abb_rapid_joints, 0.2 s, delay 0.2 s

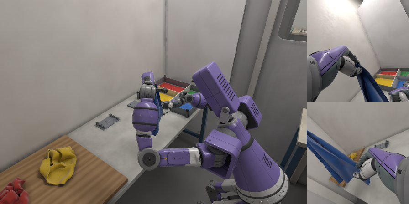R joints 83 49 -44 115 90 -37 64, 517 -8 1031, -19 94 -27, 98 20 0, 8, tips 15 35 124, 21 58 126, 4 59 126, -13 57 122. L joints 124 49 -40 103 94 -56 20, 528 83 1289, 35 -66 -67, -55 43 -72, 0, tips 17 -42 123, 21 -55 125, 4 -47 126, -13 -47 122. Torso joints 329. Base. Camera -76 853 1760, 52 -67 -52, -80 -60 -2
T_ROB_R: MoveAbsJ [83.1,48.6,-43.5,115.4,89.6,-36.5,63.5], vmax, fine, tool0;
T_ROB_R: g_MoveTo 8.1;
T_ROB_R: Set_thumb [15.3,35.0,124.4];
T_ROB_R: Set_index [21.1,57.6,125.8];
T_ROB_R: Set_middle [4.1,58.7,125.7];
T_ROB_R: Set_ring [-12.5,56.9,122.0];
T_ROB_L: MoveAbsJ [123.8,48.5,-39.6,103.0,94.2,-55.5,19.9], vmax, fine, tool0;
T_ROB_L: g_MoveTo 0.0;
T_ROB_L: Set_thumb [17.0,-41.6,123.4];
T_ROB_L: Set_index [20.8,-54.8,124.7];
T_ROB_L: Set_middle [3.6,-47.3,125.7];
T_ROB_L: Set_ring [-12.6,-47.3,121.8];
Set_torso [328.5];
Set_base [0.0,0.0,0.0];

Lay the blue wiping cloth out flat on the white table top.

T_ROB_R: g_MoveTo 0.0;
T_ROB_R: Set_thumb [15.4,43.3,124.8];
T_ROB_R: Set_index [21.1,47.4,125.2];
T_ROB_R: Set_middle [4.1,49.5,125.7];
T_ROB_R: Set_ring [-12.6,47.7,122.1];
T_ROB_L: Set_thumb [16.9,-54.9,118.2];
T_ROB_L: Set_index [20.2,-46.9,121.7];
T_ROB_L: Set_middle [4.5,-41.5,122.7];
T_ROB_L: Set_ring [-12.6,-48.1,121.8];
Set_base [0.1,-0.2,0.0];
